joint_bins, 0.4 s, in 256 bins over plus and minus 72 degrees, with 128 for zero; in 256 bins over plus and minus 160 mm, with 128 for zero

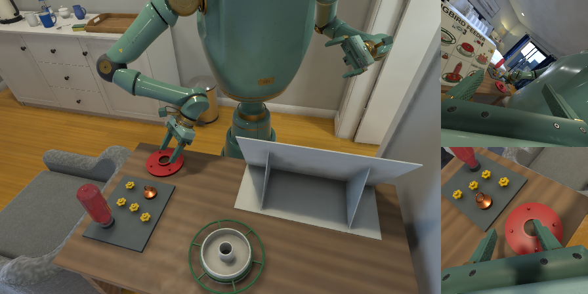R joints 8 60 -61 129 52 -132 5, 241 -384 77, 21 -60 -77, -95 -32 -1, 68. L joints -42 22 30 132 -78 93 -80, 205 221 306, 30 -95 8, -80 -20 57, 110. Torso joints 428. Base. Camera 925 -321 715, -71 13 -69, 23 97 -6

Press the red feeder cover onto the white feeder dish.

122 131 126 128 124 129 136 157 128 128 128 128 128 128 128 255 128 128 128 128
